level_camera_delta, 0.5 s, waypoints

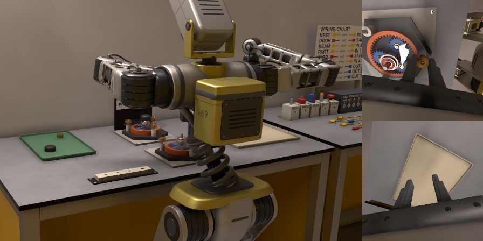R 274 387 1859, 0 100 0, -94 0 34, 40. L 58 489 1612, 0 100 0, 29 0 -96, 24. Base. Camera 1409, 1 25 97, 100 -4 0

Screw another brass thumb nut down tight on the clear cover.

R500500500500500500500 L500500500500505500510 B500500500
